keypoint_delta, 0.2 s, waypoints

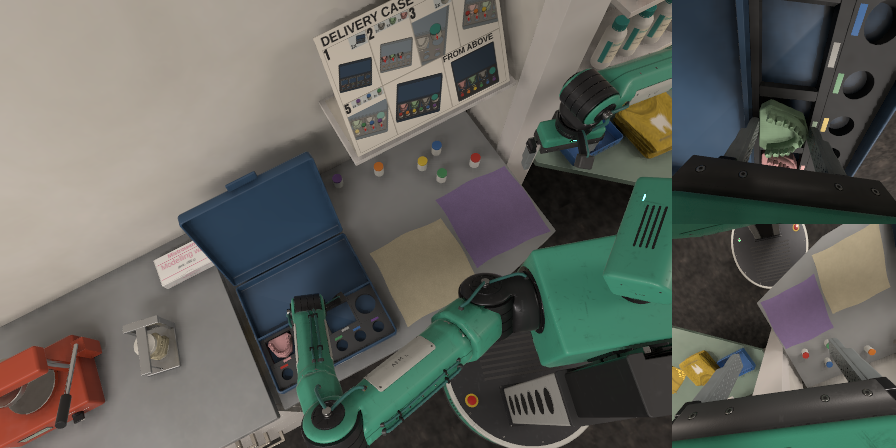R 335 945 509, 0 100 0, -99 0 -15, 110. L -255 1320 225, -16 98 -6, 37 0 -93, 61. Base. Camera 1365, -13 92 37, 99 14 0

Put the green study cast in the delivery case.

R500500500500500500500500500 L500497501497500505502500493 B500500500
